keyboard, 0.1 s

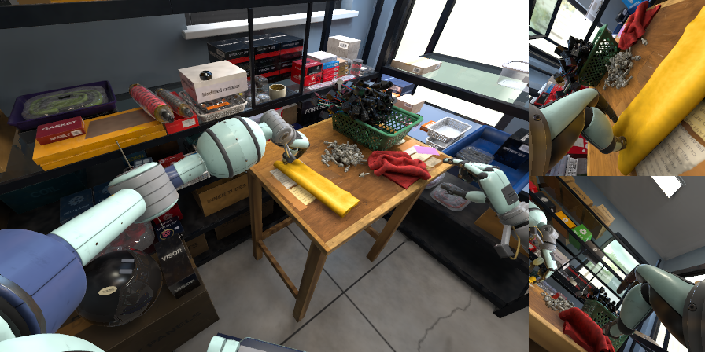R 479 399 436, -39 35 85, -26 -93 26, 41, tips 15 8 125, 15 85 126, 7 44 75, -10 40 66. L 88 468 588, -17 94 30, -83 3 -55, 15, tips 15 -26 124, 15 -69 125, 6 -43 74, -10 -40 66. Camera 1207, 0 68 73, 100 0 0

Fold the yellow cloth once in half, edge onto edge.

R> x1 L> x4 thumb -1 -2 0 index 0 1 0
